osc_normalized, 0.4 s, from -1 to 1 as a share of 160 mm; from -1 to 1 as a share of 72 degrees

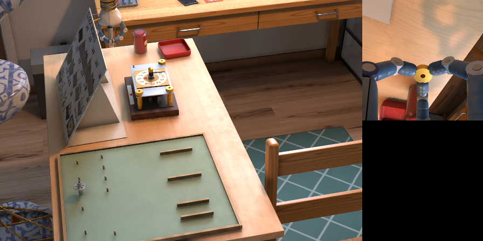R 526 360 70, 0 -1 -100, 13 99 -1, 19, tips 0 -18 132, 16 8 132, -14 8 132. Base. Camera 427 -1663 1183, 14 79 -59, 98 -19 -2

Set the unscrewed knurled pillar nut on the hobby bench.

[-0.234, 0.176, -0.322, 0.003, -0.001, -0.488, 0.95, 0.000, 0.000, 0.000, 0.000, 0.000, 0.000, 0.000, 0.000, 0.000, 0.000, 0.000, 0.000]
